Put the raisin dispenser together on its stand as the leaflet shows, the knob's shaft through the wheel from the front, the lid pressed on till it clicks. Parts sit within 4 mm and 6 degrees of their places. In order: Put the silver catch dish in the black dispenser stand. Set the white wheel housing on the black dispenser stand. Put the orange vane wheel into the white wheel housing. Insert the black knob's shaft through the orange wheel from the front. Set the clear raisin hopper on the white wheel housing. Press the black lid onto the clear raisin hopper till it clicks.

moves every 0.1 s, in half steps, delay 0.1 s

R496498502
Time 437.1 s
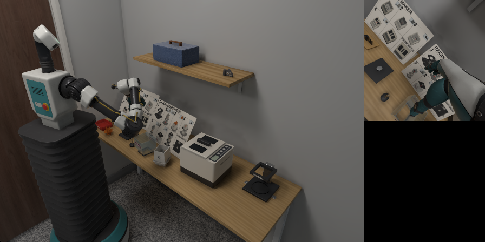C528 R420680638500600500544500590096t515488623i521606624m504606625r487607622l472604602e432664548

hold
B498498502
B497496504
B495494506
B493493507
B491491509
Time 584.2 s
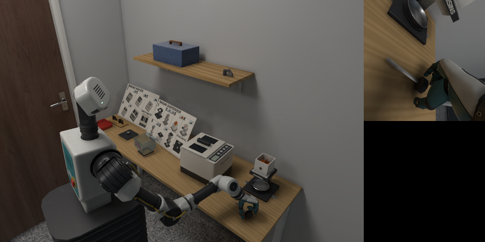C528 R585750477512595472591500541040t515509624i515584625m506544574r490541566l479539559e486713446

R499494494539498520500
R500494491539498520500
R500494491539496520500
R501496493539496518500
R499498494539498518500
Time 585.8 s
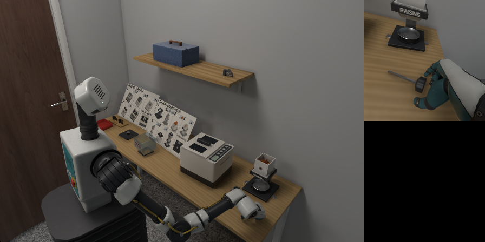C528 R585750476484594531590500545038t515510624i515583625m506544574r490541566l479539559e495709424

Rt500511500i500488500m500500501l500500501
Rt500509500i500494500r500500501
Rt500507500i500495500
Rt500502499i500495499
Rt501512497i502484496m500500497r500500497l501501498
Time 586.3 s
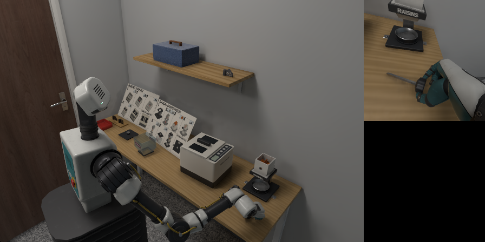C528 R585750476485594531591500542021t515522625i515572626m507543574r490540566l478539560e494709424

Rt502522494i503474492
Rt503526492i504473491m500500497r500500497l501500497
Rt503528492i504473491m500500497r500500497l501500497
Rt503529491m500500497r500500497
Ri504473491m500500497r500500497l500500498
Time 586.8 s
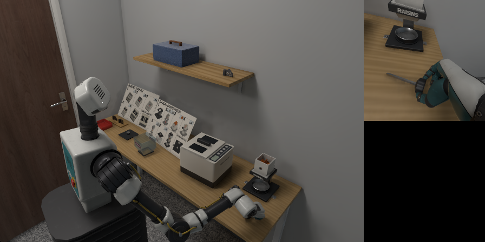C528 R585750476485594531591500542019t515522624i515569625m507544571r490540563l479539557e494709424

Rm500500497r500500497l500500498
hold
Rt502527491i503472490m500500497r500501497l500501498
hold
R496484500t503527492m500500497l500501498
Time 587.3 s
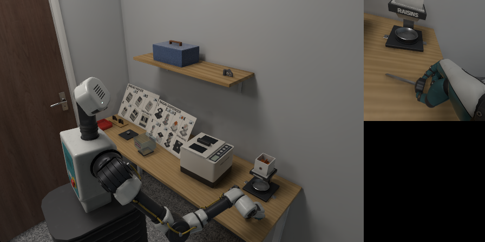C528 R585750476485594531591500542019t515523624i516569625m507544565r490541558l479540553e494709424

R495462498
R496440500501506497500m500501498r500501499l500501499
R494430505503516497500
R489434514505528496500
R487444519504536494500r499501499
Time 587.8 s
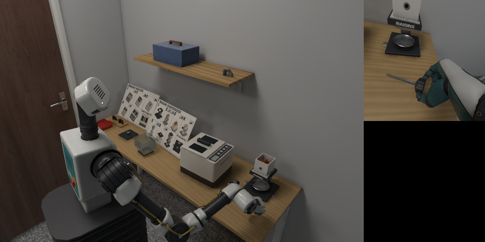C528 R584740477489594533593498536019t515523624i516569625m507545563r490542556l478542551e494710422

R485452520506540493500
R487458519506542493500
R488458518506542493500
R488460518505542491500
R487460519505540491500
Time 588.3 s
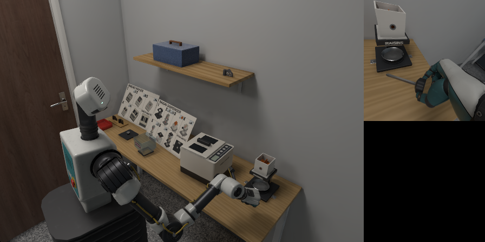C528 R582730481506592538600492503019t515523624i516569625m507545563r490542556l478542551e487715428

R485460520505542491500
R485460520505542491500
R487460521504542494500
R487460521504542494500
R489458520505540491500
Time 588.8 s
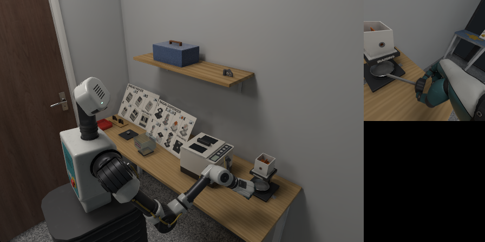C528 R580720486527589536593486466019t515523624i516569625m507545563r490542556l478542551e480716446

R487460519505540491500
R487458519505540491500
R490462522504538494500
R496468526504534494500
R507482530503524497500
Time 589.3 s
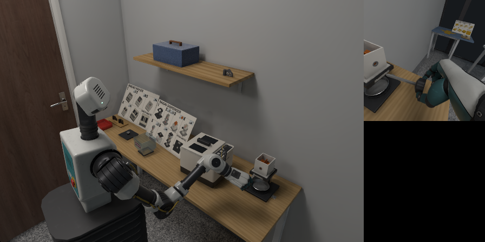C528 R579712490541586529578483440019t515523624i516569625m507545563r490542556l478542551e477714458

R517494532501512497500
R518500525
R511498515
Rt504528491r500501500
hold
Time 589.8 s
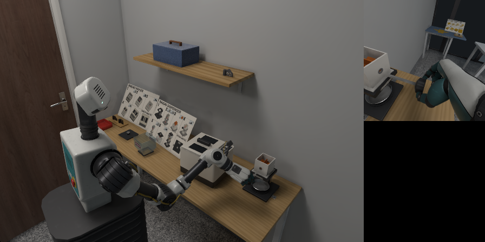C528 R582712496545585526573482434019t515523624i516569625m507545563r490542556l478542551e479709464

hold
R500496504504502498500
R504496509
R507494510504502500500
R505494511504502500500
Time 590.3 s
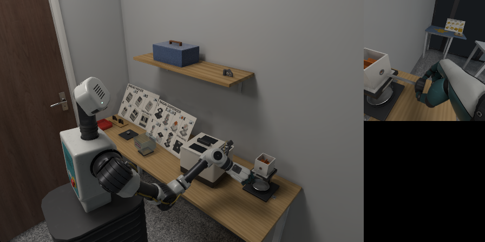C528 R583711497545585527572483433019t516523624i516569625m507545563r490543556l478542551e479709465

R504494509
R504496509
R502494505
hold
hold
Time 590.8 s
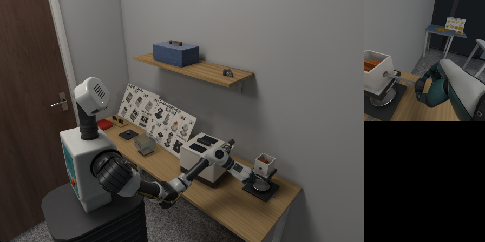C528 R585711499545584528571485432019t516523624i516569625m507545563r490543556l478542551e481707466

R499496503499498498500
R502496505497496499500
R506498508
R506496508
R505498506
R503496507
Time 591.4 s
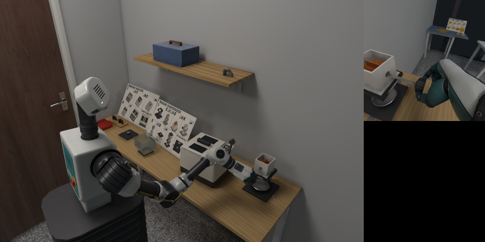C528 R586711500545585528573484433019t516523624i516569625m507545563r490543556l478542551e482706466

R503496507
R504494509
R504496509
R504494509
hold
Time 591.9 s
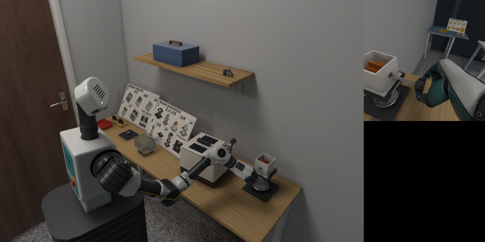C528 R588711502545585528573484433019t516523624i516569625m507545563r490543556l478542551e483704468

hold
R498496501
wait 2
R507496510
R515496519
R522496525
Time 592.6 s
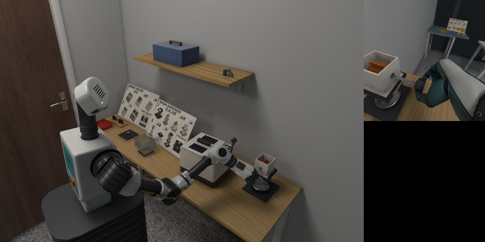C528 R589711503545585528573484433019t516523624i516569625m507545563r490543556l478542551e484703468

R521496528
R520496526
R520496526
R520496524
R520494524
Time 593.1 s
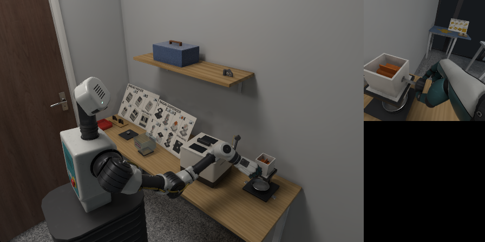C528 R595712510545585528573484433019t516523624i516569625m507545563r490543556l478542551e489697472

R518494520
R514494518
R512496517
R511494515
R511496515
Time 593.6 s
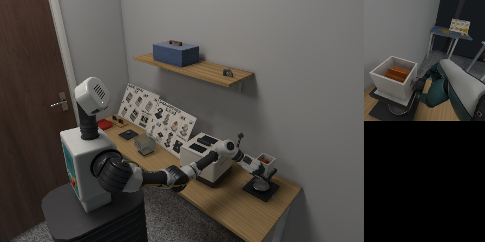C528 R600711515545585528573484433019t516523624i516569625m507545563r490543556l478542551e493689475

R510494513
hold
R502494504
hold
hold
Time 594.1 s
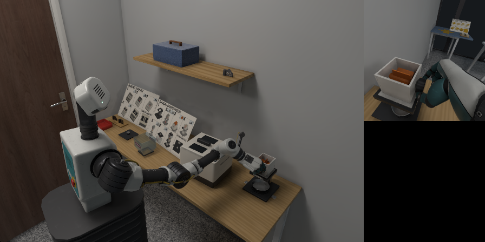C528 R602711516545585528573484433019t515523624i515569625m507545563r490543556l478542551e495686476

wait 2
Rt503521495i503479494
Rt501507499i501493499
Rt500499500i500501500
Rt500497500i500503500
Rt500496500i500505500
Rt501494500i500507500m500499505r500498503l501498502
R496496500t501496500i500505500m500498507r500497504l500499503
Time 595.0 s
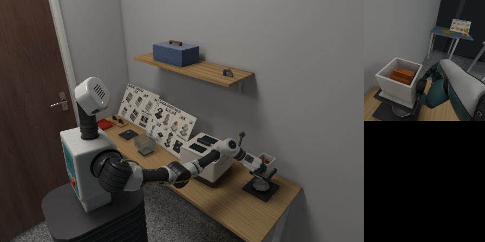C528 R602711517545585528573484433027t515517624i515575625m507544564r490542557l478541552e495686476

Rt501498500m500499509r500499505l501498506
R495496498t500496500i500505500m500500506r500500503
R490494493t500495500i500505500m500501504r500500502l500500503
R482492484r500500502l500500502
R470488472t500498500m500500502r500500502l500500502
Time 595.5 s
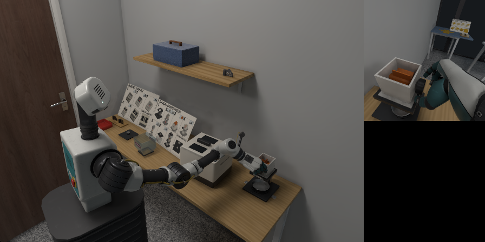C528 R601711516545585528573484433036t515512624i515582625m507543573r490541562l478540557e495686476

R459478462r500500502
R452454456500498500500r500500502
R451430454498496501500r500500502
R464416459492490506500
R480418470486484513500
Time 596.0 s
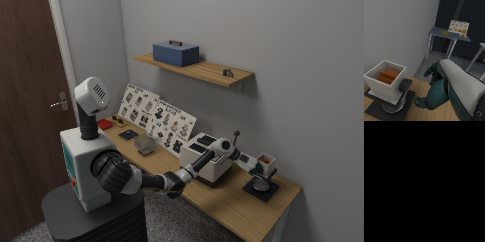C528 R592702506545585529574483435037t515510624i515582625m507543575r490541565l478539559e488697472

R495426480481480515500
R501440488481478515500r500499501
R503452492483482512500
R502462495489486509500
R498478496494492505500
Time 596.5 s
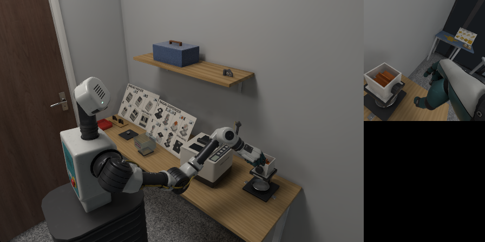C528 R591688502531592523585484449037t515510624i515582625m507543575r490540566l478539559e494691472

R497488497
hold
hold
hold
B498504506
B495511517
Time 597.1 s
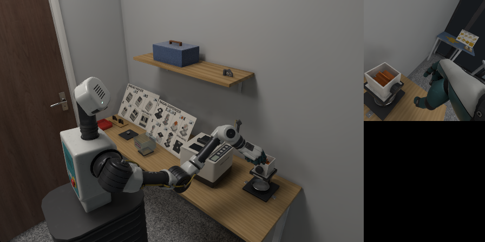C528 R591686501529593522586485451037t515510624i515582625m507543575r490540566l478539559e496689472

B492520531
B489528543
B485534554
B482540563
B479545572
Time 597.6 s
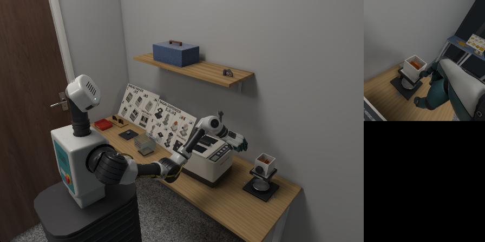C528 R566686539525593526593485466037t515510624i515582625m507543575r490540566l478539559e477689494

B478548577
B477550579
B476551581
R497496499 B476550579
B477548577
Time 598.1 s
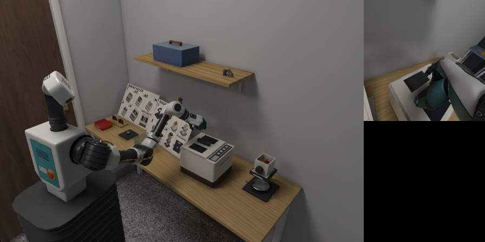C528 R518686586517593531598485491037t515510624i515582625m507543575r490540566l478539559e448689518

B480544570
B482539563
B485534554
B488527542
B492520531
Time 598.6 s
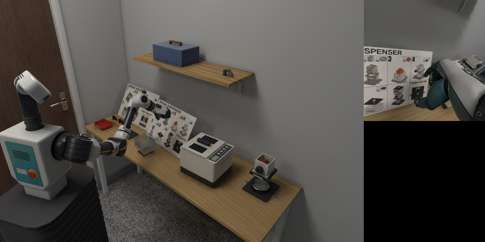C528 R462686618510593535598484515037t515510624i515582625m507543575r490540566l478539559e406689537

B496511517
hold
hold
hold
hold
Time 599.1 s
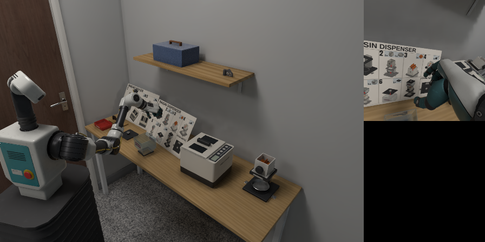C528 R456687622508593535597485518037t515510624i515582625m507543575r490540566l478539559e401689538

hold
hold
hold
hold
hold
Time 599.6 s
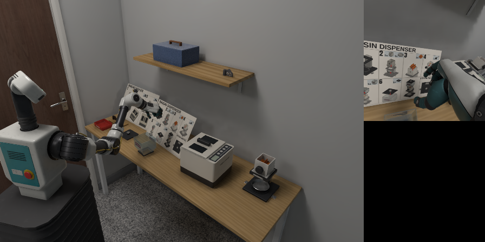C528 R456686621508593535597485518037t515510624i515582625m507543575r490540566l478539559e401689538

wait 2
Rt500499500i500503500
Rt500489501i500514498m499503510r500500503l501500501
Rt498474497i502525494m498524532r499507526l501499514
Rt499463489i505539485m497561539r496540547l497516538
Rt500467483i505530486m499574523r493578537l492557541
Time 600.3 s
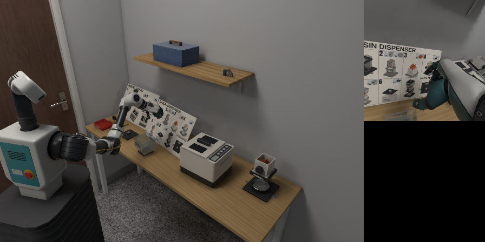C528 R456686621508593535597485518070t514493624i516602622m505555598r491542583l480538568e401689538

Rt500478485i504521487m500564500r498582510l488581513
Rt501490492i502509494r502552491l491566488
Rr503519491l499529483
Rt501498497r502506496l502508491
R493502499497498499500r501503499l502505494
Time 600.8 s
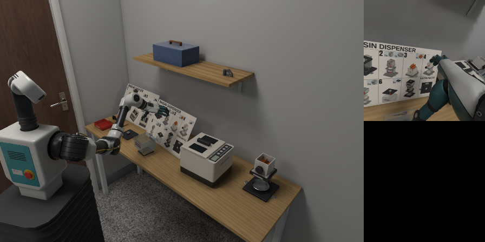C528 R456686621508593535597485518096t515464608i521630607m504630608r486628606l468620590e401689538

R483512497493492499500
R472526495488484499500t500501500i500499501m500499501r500500501l499504496
R459538492482476499500
R451546493480472500500t500501501i500498501r500498501
R447552493478470499500t500504504i500496502m500499501
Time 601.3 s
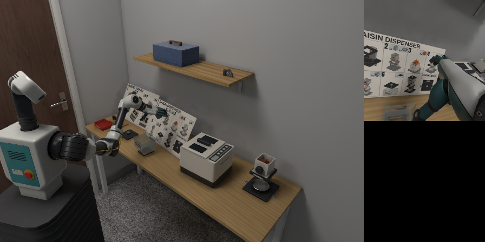C528 R450692620505596527594486530096t515465607i521629608m504629609r487630605l469624584e398692536

R447554493478470499500t500501501i500498501l501499501
R447552493478470499500t500505504i500497503m500498501
R451548493478470499500t500500499i500501499m500499500r500499501
R451544493479472498500t500505503i500498501m500498501
R457538493482476499500t500498499i500501499m500500501
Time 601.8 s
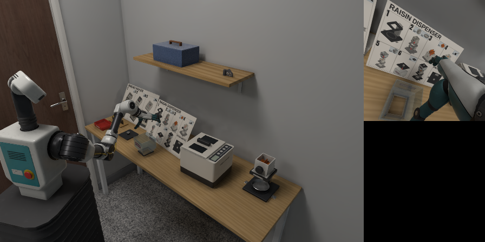C528 R439704619502599512585492552096t515468610i521626610m504628610r488629606l470623585e393696534

R465530496487482499500i500501500
R477520497489486500500
R488508499
hold
hold
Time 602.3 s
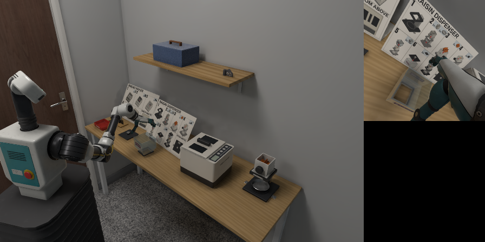C528 R433712617501600501577498564096t515467609i521627609m504628611r488628607l470623585e389697533

R503516497
R507536497500502500500
R507550497
R505546498
R501544497
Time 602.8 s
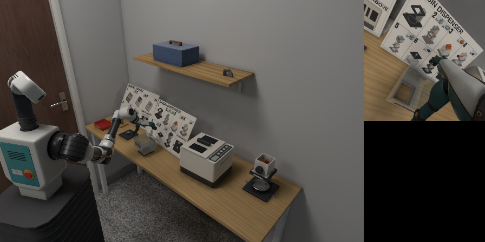C528 R434719617501600501577499564096t515467609i521627609m504628611r488628607l470623585e390699531

R498542496
R495542498
R495538498
R497526497
hold
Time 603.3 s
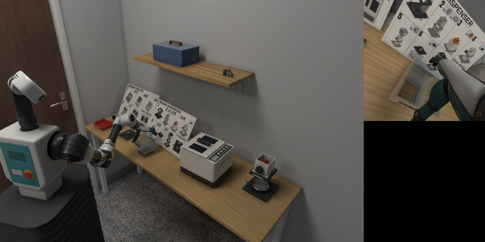C528 R434729617501600501577499564096t515467609i521627609m504628611r488628607l470623585e390703528

hold
R497496499t500503503i500494505m500494505r500494505l501497503
Rt500509508i500488509m500488509r500488509l502492508
Rt500512508i500488509m500488509r500488509l502493508
Rt500510506i500488508m500487508r500488508l501493507
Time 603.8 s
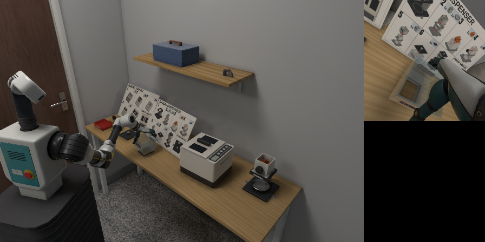C528 R434730617501600501577499564096t515472614i521619616m504620617r488620613l471618591e390703528

Rt500503502i500499500m500495503r500496503l500491508
Rt500492494i500500499m500495503r500495503l500496504
Rt500502500i500491504m500498500r500495503l500493505
Rt500515506i499484507m500494501
Rt501529511i499478507m500491501r500494502
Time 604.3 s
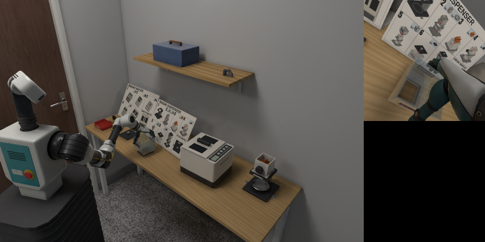C528 R434730617501600501577498564096t515474616i521613620m504610623r488610620l472607600e390703528

Rt501520507i499485504m500494501r500495501l500498501
Rt501521505i500483505m500493502r500496501l500497502
Rt501522505m500493502r500495501l500496502
Ri500482505m500492502r500495501
Rt497520504i500478506m500491502r500494502l500498501
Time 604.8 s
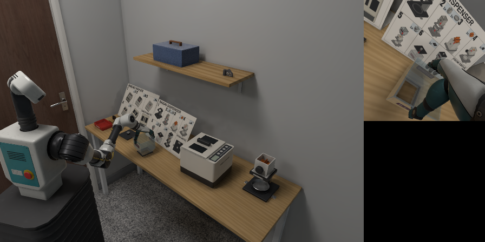C528 R434729617501600501577499564096t518484621i521610621m504606624r488606621l472604602e390703528

Rt496521504m500490502l501500500
Rt495522504i500477506
Rt495524504i500476506l500499500
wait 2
R499496498t495523504r501494501l499500500
R499490498
R500484500
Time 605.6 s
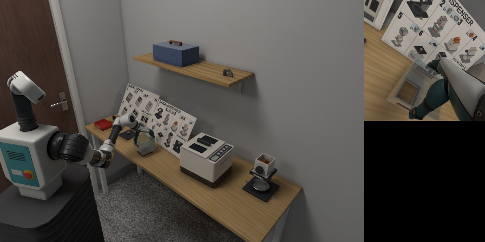C528 R434729617501600501577498564096t516484621i521610622m504606625r488606622l472604602e390703528

R500478500
R497468499t495522504i500477506r500493502l501499501
R497462499
R495458498
R496460500t496521504m501490501l500497502
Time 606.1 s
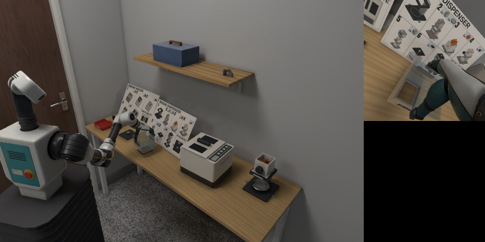C528 R434724617501600501577499564096t515484620i521610622m504606625r488606622l472605602e390701530

R495472498
R497486499
Rm500490501l500496502
hold
Rt497520504i500476506l500498501
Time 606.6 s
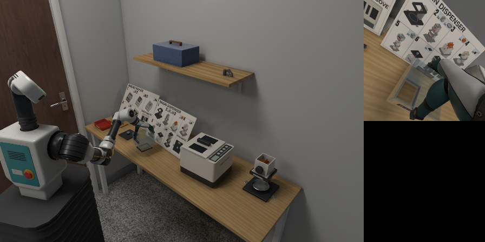C528 R434720617501600501577499564096t514484620i521610622m505606625r488606622l472603603e390700530

R508486494500498500500l500499500
R525470487500496500500
R547450479502492499500
R566436475502488499500t497519504r500492502l499500500
R575426471500486500500
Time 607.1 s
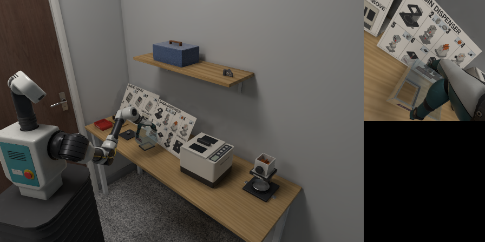C528 R440715615501600502575498566096t515483620i521610622m504606625r488606622l472604602e394700530

R580418469500484500500
R579418465500484500500
R579420465500484500500
R578420463500484500500
R579420465500484500500t498518504l501499501
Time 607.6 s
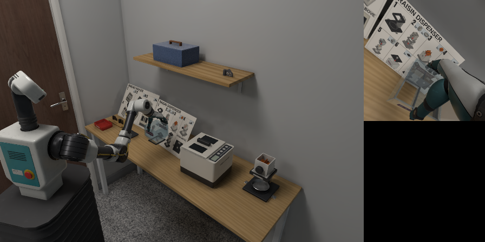C528 R459697607500600501566499575096t514483620i521610622m504606625r488606622l471604602e412696530

R579420465502484499500
R578422468502486499500
R575420467502486499500l500497502
R577416466500486500500
R576418464500484500500
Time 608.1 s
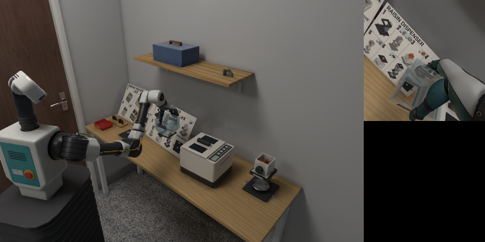C528 R478680600500600502555498583096t515483620i521610622m504606625r488605622l472604603e431685528

R574424465500486500500i499477506r500492502l500496502
R563436470502488499500
R549446478501492497500
R528464485501494497500l501500500
R510480493
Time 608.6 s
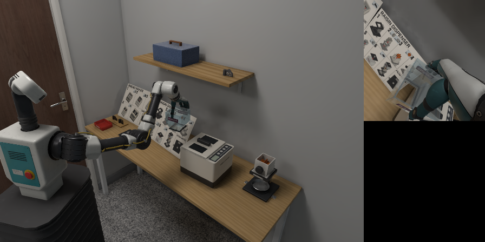C528 R495664593500600502546498589096t516482620i521610622m504605625r487605622l472603603e445668526

hold
Ri500476506l500497502
hold
hold
B500496498
B500490496
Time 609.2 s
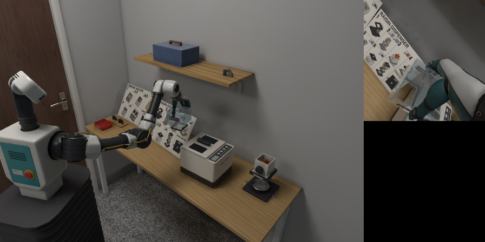C528 R495664592501600502546498589096t516482620i521610622m504605625r487605622l472603603e445668525

B501482493
B501475490
B501467486
Rt496519504r501491502 B501460483
R498494496 B501455481
